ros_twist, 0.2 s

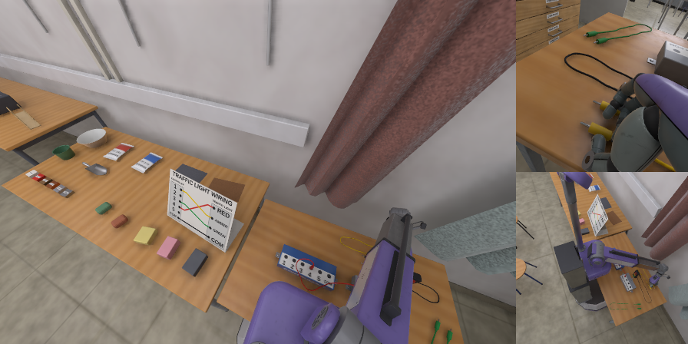R 536 -369 9, 3 -42 -91, -100 -6 0, 8, tips 17 28 104, 18 67 105, 6 36 86, -8 31 78, -18 33 70. Base. Head 23 49. Camera 28 201 927, 61 26 -75, 39 -92 0

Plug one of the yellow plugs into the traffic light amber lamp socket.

twist: {linear: {x: -0.005, y: 0.004, z: -0.015}, angular: {x: 0.08, y: 0.04, z: -0.04}}
gripper: {position: 0.008}
thumb: {thumb_x: 0.000, thumb_y: 0.000, thumb_z: 0.000}
index: {index_x: 0.000, index_y: 0.000, index_z: 0.000}
middle: {middle_x: 0.000, middle_y: 0.000, middle_z: 0.000}
ring: {ring_x: 0.000, ring_y: 0.000, ring_z: 0.000}
little: {little_x: 0.000, little_y: 0.000, little_z: 0.000}
cmd_vel: {linear: {x: 0.000, y: 0.000}, angular: {z: 0.00}}
head: {pan: 0.00, tilt: 0.00}
